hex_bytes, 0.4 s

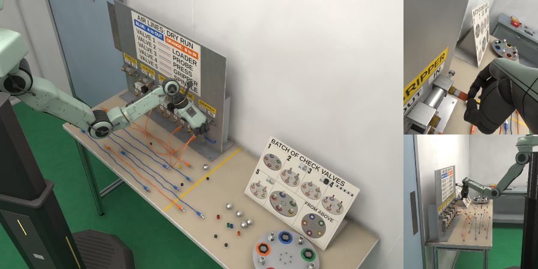R -9 1276 1335, 9 98 20, 71 7 -70, 0, tips 20 46 129, 26 64 131, 8 53 83, -13 50 74. Base. Camera 1464, 0 70 71, 100 0 0

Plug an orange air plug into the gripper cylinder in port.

7FF7FE7EF800800800FFF7FF81A7F67F87E77E98008007F28008007F2804800802
